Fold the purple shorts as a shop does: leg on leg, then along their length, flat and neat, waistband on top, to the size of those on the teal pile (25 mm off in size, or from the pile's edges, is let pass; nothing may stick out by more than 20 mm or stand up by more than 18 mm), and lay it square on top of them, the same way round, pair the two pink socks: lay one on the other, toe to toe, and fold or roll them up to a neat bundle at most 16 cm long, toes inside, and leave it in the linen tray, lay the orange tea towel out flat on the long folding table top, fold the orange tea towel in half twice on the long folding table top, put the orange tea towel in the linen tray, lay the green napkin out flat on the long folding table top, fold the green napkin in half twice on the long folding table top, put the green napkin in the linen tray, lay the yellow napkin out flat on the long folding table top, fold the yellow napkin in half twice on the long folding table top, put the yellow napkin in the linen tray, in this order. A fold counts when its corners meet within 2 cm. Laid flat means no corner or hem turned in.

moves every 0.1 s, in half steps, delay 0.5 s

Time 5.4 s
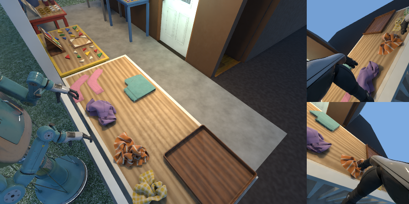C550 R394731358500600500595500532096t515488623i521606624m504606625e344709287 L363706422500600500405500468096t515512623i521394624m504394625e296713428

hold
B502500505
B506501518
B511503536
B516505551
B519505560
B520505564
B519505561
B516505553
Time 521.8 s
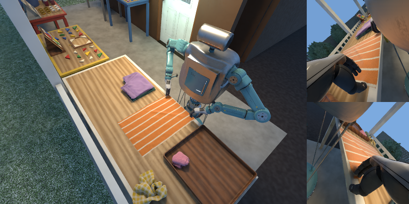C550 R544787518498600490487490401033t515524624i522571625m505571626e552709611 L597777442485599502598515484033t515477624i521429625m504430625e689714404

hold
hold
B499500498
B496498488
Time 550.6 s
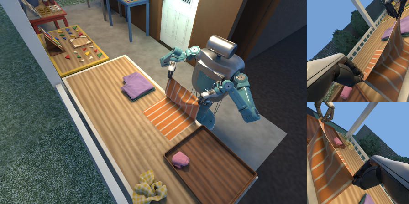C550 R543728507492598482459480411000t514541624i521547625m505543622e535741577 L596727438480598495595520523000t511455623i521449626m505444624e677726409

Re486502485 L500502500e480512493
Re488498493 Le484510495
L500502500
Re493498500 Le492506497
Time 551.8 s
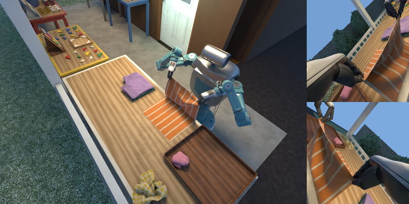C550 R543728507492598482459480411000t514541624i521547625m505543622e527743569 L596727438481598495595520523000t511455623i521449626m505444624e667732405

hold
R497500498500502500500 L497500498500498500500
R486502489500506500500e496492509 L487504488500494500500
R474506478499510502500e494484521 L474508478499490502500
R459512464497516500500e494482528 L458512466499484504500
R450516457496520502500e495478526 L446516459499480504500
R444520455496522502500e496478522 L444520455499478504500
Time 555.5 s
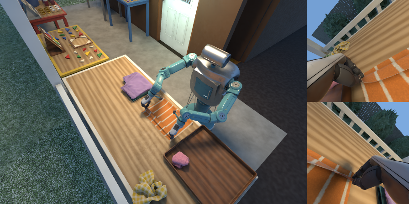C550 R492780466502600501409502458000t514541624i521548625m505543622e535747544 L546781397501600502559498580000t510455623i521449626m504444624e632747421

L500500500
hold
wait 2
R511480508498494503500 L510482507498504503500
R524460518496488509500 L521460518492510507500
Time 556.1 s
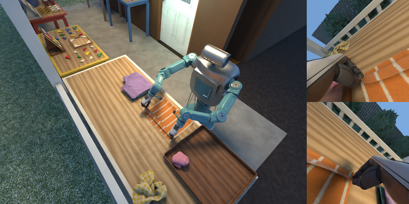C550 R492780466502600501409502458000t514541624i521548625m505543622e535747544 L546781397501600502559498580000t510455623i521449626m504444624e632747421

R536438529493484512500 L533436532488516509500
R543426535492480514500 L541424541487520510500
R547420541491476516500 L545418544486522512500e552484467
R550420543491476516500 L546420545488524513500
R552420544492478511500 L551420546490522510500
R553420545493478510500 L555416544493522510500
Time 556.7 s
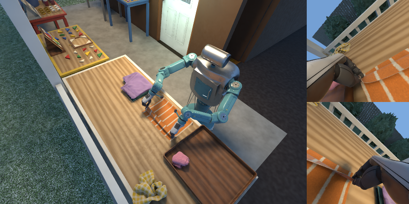C550 R495775468498600499412497453000t514541624i521548625m505543622e532747551 L548775399498600498563503578000t510455623i521449626m504444624e637747417

R555420547493478510500 L559416545494522508500
R555422547491478508500 L558420546494522508500
R558428549492480507500e491472541 L559428547494520508500
R563438550492478507500 L561436551494522508500
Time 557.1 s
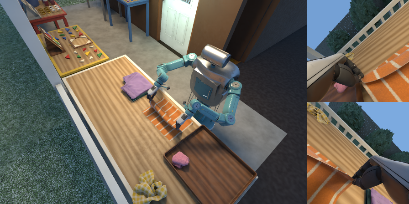C550 R505758476487599490422484440000t513541624i521547625m505543622e528746563 L557759408487599490574516566000t510455623i521450625m504444624e648744411

R566446552494476505500 L566446555497524508500e547478488
R568454556495472504500 L569456555498526506500
R571462561496472502500 L574462558498528506500
R571472561496472502500 L574470561499530504500
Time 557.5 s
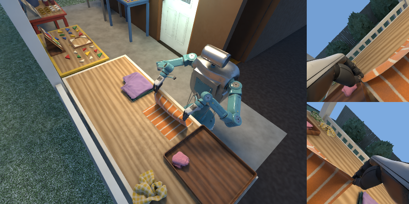C550 R516742485482597481433474430000t513541624i521547625m505543622e526741571 L569742417479597487581525553000t510455623i521450625m504444624e655739408

R559482552497476500500 L563478550500524503500
R544490538498482499500 L546488535500518503500
R523496520 L524494518
R508498506500496500500
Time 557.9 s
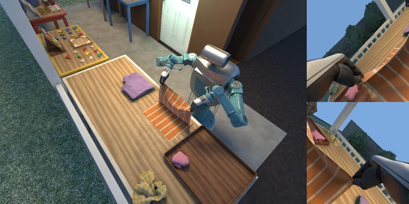C550 R530731496482595474448468421000t513542624i521547625m505543622e526738581 L583731429471595488587532537000t510455623i521450625m504444624e666736406

hold
hold
hold
hold
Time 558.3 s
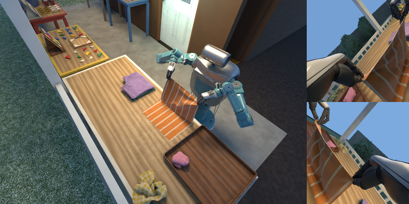C550 R541728506485594469460466415000t513542624i521547625m505543622e527738588 L595727438466594492591535523000t510455623i521450625m504444624e673735405

R486508489501506498500 L486510489500494497500
R472520477502514497500 L470522477501488496500
R458532463505520496500 L454536465502482494500
R450540457505524496500 L445544456502478494500
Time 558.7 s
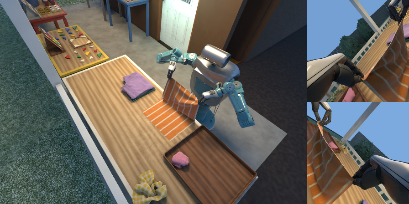C550 R542728506485594469461466415000t513542624i521547625m505543622e527738588 L595727438466594492591534523000t510455623i521450625m504444624e673735405

R445546456505526496500 L445548453502474494500
R445550456506524495500 L447552455503476492500
R447554457506522495500 L449556459503478492500
R450558457506522495500 L450558457503478492500
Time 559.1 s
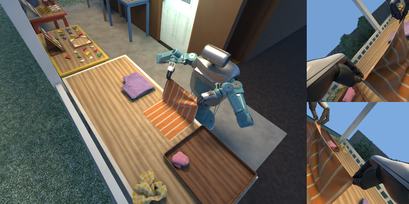C550 R538730503485595471455468417000t513542624i521547625m505543622e527739585 L591730435469595491590532528000t510455623i521450625m504444624e669736405

R451562458506522495500 L451560458503478492500
R453564457508522493500 L450562460506478492500
R453564457508520493500 L450562460506480492500
R453562457508518493500 L450562460506482492500e466514512
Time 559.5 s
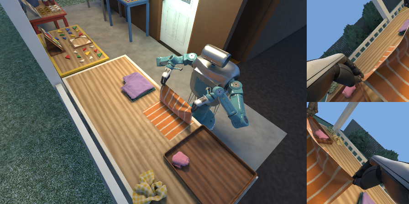C550 R527740494484596479440474424000t513542624i521547625m505543622e527743577 L580741426477597489586526544000t510455623i521450625m504444624e662741407

R451562458506518492500 L450564460506482492500
R451564458507518490500 L450564460506482492500
R451564458507516490500 L450562460507484490500
R451562458508514489500e511502453 L451560458510486490500
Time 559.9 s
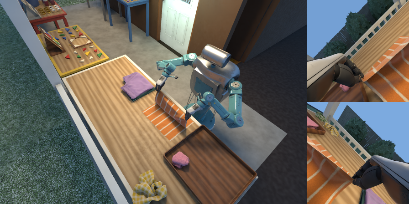C550 R517753485486598487428481433000t513542624i521547625m505543622e528747569 L570753417485598489580519558000t510455623i521450625m504444624e654745409

R450560457508512486500 L450560457513486490500
R450554457508512486500 L450558457512488491500
R457542465506512489500 L458542466508490493500
R469528474502510494500 L470526477505490496500
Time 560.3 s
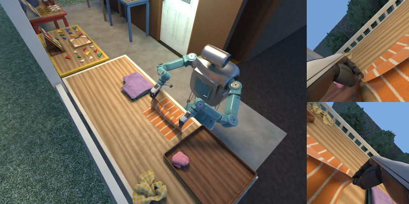C550 R507766477492599494419490442000t513542624i521547625m505543622e530750560 L559767409493599493573510568000t510455623i521450625m504444624e646748413

R484512488 L484510488
R495504496500502500500 L494504495500498500500
hold
hold
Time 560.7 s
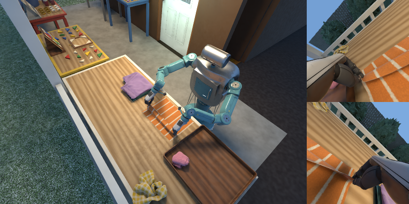C550 R497778469502600501414502450000t513542623i521547625m505543622e533749548 L550779401501600501566498575000t510455623i521450625m504444624e635749418

hold
hold
hold
R492500497500508500500 L496498495501492498500
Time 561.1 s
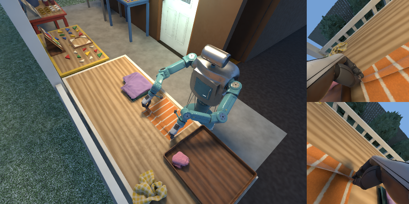C550 R494781466504600502412504453000t513542623i521547625m505543622e534748546 L547781399503600503564496577000t510455623i521450625m504444624e633748420

R486500492501514496500 L491498488504484498500
R480500487502520494500 L488498483507476498500
R478500486503524492500 L484498481507474498500
R479504484503524492500 L483504480508476496500
R481506486504518491500 L483510482509480494500
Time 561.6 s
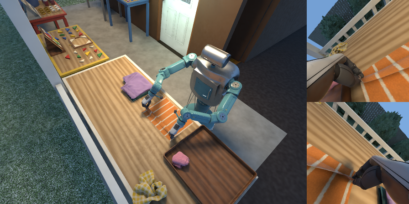C550 R493781466503600502411504455000t513542623i521547625m505543622e534748545 L547781398503600503562496578000t510455623i521450625m504444624e632748420

R484508488503512492500 L487512488506486495500
R492508491501510496500 L490510493502492497500
R496506495 L495506496501496498500
R498502499500502500500
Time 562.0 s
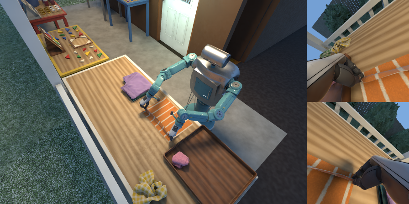C550 R489781464510600503405510469000t513542623i521547625m505543622e538743536 L543781395504599509548490587000t510455623i521450625m504444624e624743425

hold
hold
hold
R502506501500502503500 L502506501496496502500
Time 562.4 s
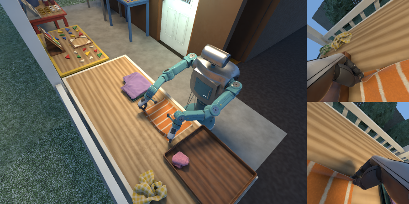C550 R487783462514599503404514476000t513542623i521547625m505543622e542738528 L542783393506599513541485590000t510455623i521450625m504444624e618740430

R503512502499506504500 L503510502495494504500
R503514502498506506500 L503514502495494504500
R504514501499506504500 L502512501496494502500
R503508502500504503500 L502510501497496500500
hold
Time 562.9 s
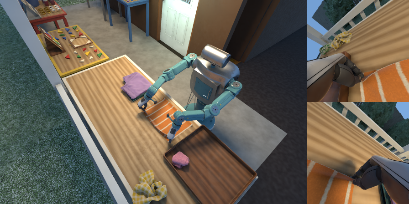C550 R487783462514599503404514476000t513542623i521547625m505543622e542739529 L541783393506599513541486590000t510455623i521450625m504444624e619740430

R500502500
hold
L500500500
hold
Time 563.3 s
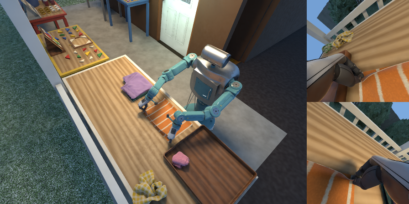C550 R488786462510599502402511481000t513542623i521547625m505543622e541742531 L542786393503599510537490592000t510455623i521450625m504444624e620743429

hold
R498500499500500503500t505522490i498486493m500499499 L498500499497500500500t508480491i498515493m500505498
R498500499499500504500t504510495i500497498m499507501 L498500499496500502500t506493496i499504497m500499499
R497500500498500506500t502492500i500513501m499519503 L497500500493500502500t505511501i499488500m500491501
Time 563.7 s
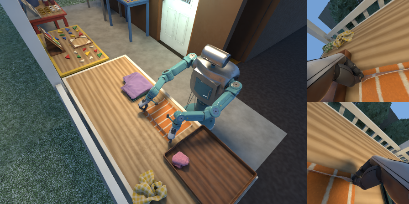C550 R488786462510599502402510481000t513542623i521547625m505543622e541742531 L542786393503599510537490592000t510455623i521450625m504444624e620743429

R497500500498500509500t502483501i499520501m499523503 L497498500492500504500t505522503i499480502m500488502
R496500499498500509500t503480502i499521501 L496498502492500504500t507525504i499479501m500488502
R496500499498500509500i499514499m500510500 L498500499492500504500i499486500m500494501
R497498500498500509500t500496500i500505499m500504500 L498500499493500502500t501505500i499496499
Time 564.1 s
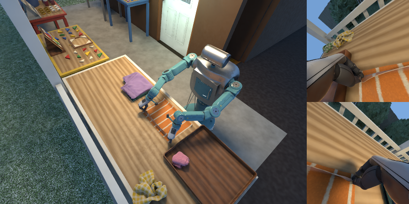C550 R488786462509600502402509481000t513542623i522547625m505544622e541743531 L542786393503600508537491593000t510452622i523452625m504446623e621744429

Ri501500500m500501500 L498498499494500501500i500501500
Ri500498501 Lt499499500
hold
hold
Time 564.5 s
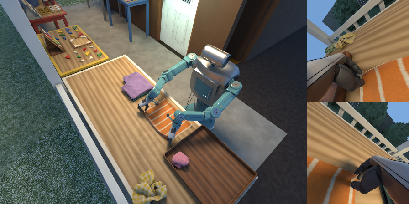C550 R487786462503600501402503481026t515527624i521567626m504566625e540745533 L541786393501600503537497593026t515473624i521432626m504432626e622746428

Lt500499500
hold
R496498499499500504500 L498500496499500502500
R487496498498500509500 L494496488495500504500
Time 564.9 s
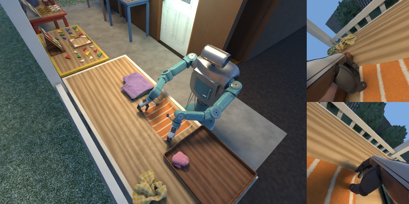C550 R487786462500600500402500480029t515525624i521569625m504568625e540745534 L541786393500600500537500593029t515476624i521431625m504431626e622746428

R481492496497498510500 L492490481489500504500
R478484496496494512500 L490482480486504505500e504488495
R480474497496488515500 L493472482488508506500
R486462499498482513500 L497462488489512504500
R493458500497478510500 L499458492489514504500
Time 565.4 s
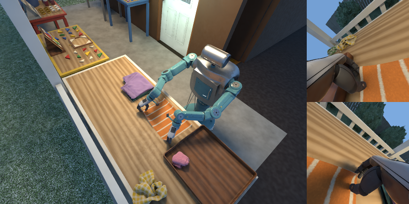C550 R485785462497600500402497480029t515525624i521568626m504568625e540745534 L540785392499600498537502593028t515475624i521431625m504431626e622746428

R495460504497474508500e475492539 L502458494492514504500
R497466508496470505500 L506464499495514504500
R499468512498466503500 L507468500496514502500
R500468513498464503500 L509470502496514502500
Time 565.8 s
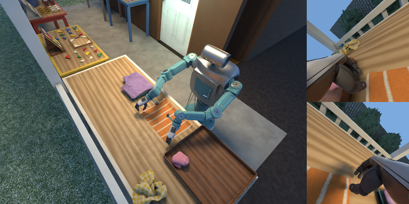C550 R481780461488599497405488473029t515525624i521568626m504568625e538745537 L539780388495599490541511590028t515475624i521431625m504431626e624744426

R504470515498466503500 L511472506498514503500
R505476516498470503500 L514476508499510502500
R506484515499476502500 L512484507497508500500
R504490511499484502500 L506490505499506502500
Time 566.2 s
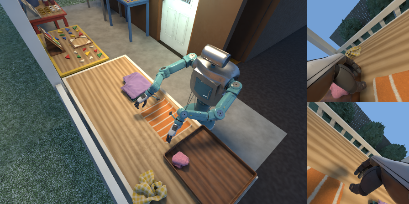C550 R480772462485599492413483454029t515525624i521568626m504568625e533744545 L539772387491599485550517585028t515475624i521431625m504431626e628742422

L503496502
hold
hold
R527500510502498497500i500497500m500499501 L514500521502508497500t500499500i500502500m500503499
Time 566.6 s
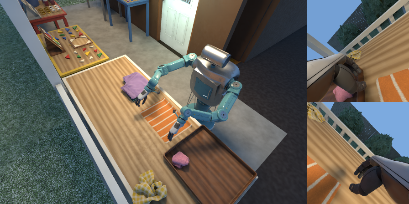C550 R481767465484598487426480436029t515525624i521568626m504568625e530744553 L542767388489598484556520580028t515475624i521431625m504431626e633742419

R555502524504494495500t500504501i500494500m500496501 L533500542504518495500t500496500i500505500m500506499
R581502536506490492500i500494500m500495500 L553504563505526494500e556512472
R594506541507488490500t500504500i500494499m500494499 L563510575507532490500t500496500i500505500m500504500
R597510543510488490500t500506500i500494500m500494500e495510546 L564516578508536489500t500496500i500505500m500504500
